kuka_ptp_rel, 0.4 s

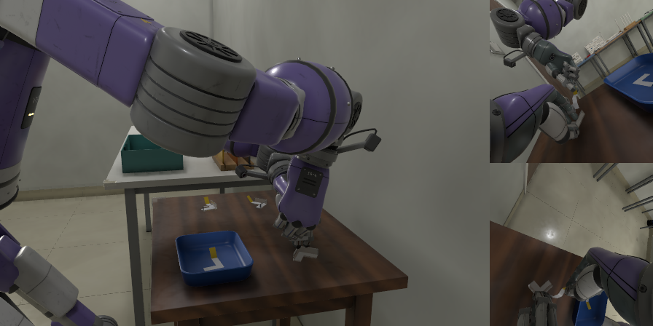R joints 81 38 -69 86 78 -97 151, 464 -142 68, -9 62 -78, -42 -73 -54, 0, tips 14 41 124, 17 51 125, 6 45 63, -10 44 55. L joints 81 20 -90 64 139 -32 -91, 500 -84 22, 4 -41 -91, -7 91 -42, 12, tips 15 -33 124, 24 -60 125, 6 -61 126, -10 -40 66. Torso joints 426. Base. Camera 256 -712 331, 21 95 -23, 98 -22 0

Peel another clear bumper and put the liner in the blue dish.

R: PTP_REL {A1 0.02, A2 5.46, A3 -2.17, A4 15.24, A5 -1.46, A6 -0.44, A7 -1.14}
L: PTP_REL {A1 6.54, A2 -2.35, A3 -4.63, A4 -0.39, A5 -4.51, A6 -4.97, A7 3.17}
L: GRIP(12.4)
L: SET_middle({middle_x 1.0, middle_y 2.1, middle_z -1.8})
SET_torso({t1 1.0})
